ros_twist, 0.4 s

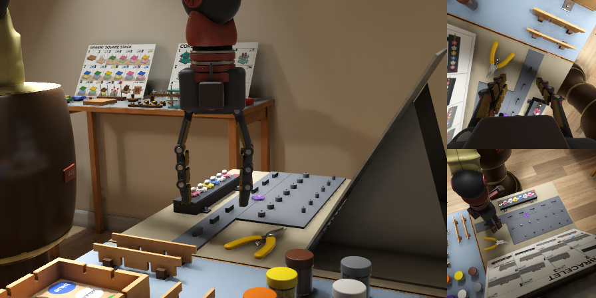R 552 -319 67, -1 1 -100, -100 -4 1, 72. Camera 636 -1063 287, -9 97 -21, 100 9 -2

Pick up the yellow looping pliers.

twist: {linear: {x: 0.067, y: -0.143, z: -0.040}, angular: {x: 0.00, y: 0.00, z: -1.20}}
gripper: {position: 0.072}
